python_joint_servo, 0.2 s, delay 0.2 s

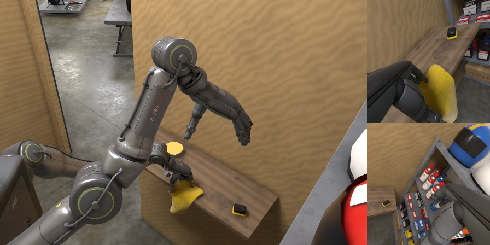R joints 123 10 33 14 -115 24, 709 14 630, 0 0 -100, 100 0 0, 114, tips 18 -13 147, 25 124 148, 5 125 149, -15 125 145, -33 123 122. L joints 32 29 106 22 -101 30, 689 369 21, -1 -9 -100, -97 -26 4, 56, tips 18 -8 150, 17 -113 151, 7 -52 83, -12 -48 74, -25 -48 67. Torso joints 913. Camera 550 -547 1081, 11 80 -59, 99 -10 6
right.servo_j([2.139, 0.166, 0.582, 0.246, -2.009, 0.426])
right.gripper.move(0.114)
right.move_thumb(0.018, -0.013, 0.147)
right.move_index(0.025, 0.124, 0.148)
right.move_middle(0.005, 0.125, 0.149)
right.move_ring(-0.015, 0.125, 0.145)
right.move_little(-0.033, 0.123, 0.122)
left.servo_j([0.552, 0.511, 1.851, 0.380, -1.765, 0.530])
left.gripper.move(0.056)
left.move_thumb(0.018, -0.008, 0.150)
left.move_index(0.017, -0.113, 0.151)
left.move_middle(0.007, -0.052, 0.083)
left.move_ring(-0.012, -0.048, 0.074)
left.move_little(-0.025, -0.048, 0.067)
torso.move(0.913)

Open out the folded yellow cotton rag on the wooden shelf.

right.servo_j([2.145, 0.165, 0.563, 0.245, -1.996, 0.424])
left.servo_j([0.548, 0.490, 1.873, 0.369, -1.826, 0.519])
left.gripper.move(0.074)
left.move_thumb(0.018, 0.007, 0.148)
left.move_index(0.018, -0.119, 0.149)
left.move_middle(0.007, -0.052, 0.088)
left.move_ring(-0.012, -0.049, 0.077)
left.move_little(-0.025, -0.046, 0.070)
